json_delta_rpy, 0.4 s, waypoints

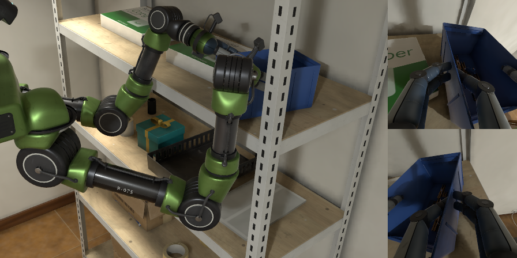R 580 -439 1474, 89 3 -46, -2 -99 -12, 0, tips 0 -7 144, 12 8 146, -12 7 146. L 619 -297 1473, 74 -49 -46, -49 -86 13, 0, tips 0 6 144, 12 -9 146, -12 -8 145. Camera -239 -1150 1933, 55 67 -49, 78 -62 3

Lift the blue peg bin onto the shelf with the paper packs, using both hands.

{"right": {"position": {"x": 0.2, "y": 0.6, "z": -1.5}, "rotation": {"roll": 0.0, "pitch": -0.2, "yaw": 0.0}, "thumb": {"thumb_x": 0.0, "thumb_y": 22.9, "thumb_z": -14.5}, "index": {"index_x": 0.0, "index_y": -21.4, "index_z": -11.0}, "middle": {"middle_x": 0.0, "middle_y": -20.8, "middle_z": -10.1}}, "left": {"position": {"x": -0.2, "y": -0.3, "z": -1.1}, "rotation": {"roll": -0.2, "pitch": 0.1, "yaw": -0.3}, "thumb": {"thumb_x": 0.0, "thumb_y": -20.5, "thumb_z": -12.5}, "index": {"index_x": 0.0, "index_y": 22.0, "index_z": -11.0}, "middle": {"middle_x": 0.0, "middle_y": 18.9, "middle_z": -9.0}}}
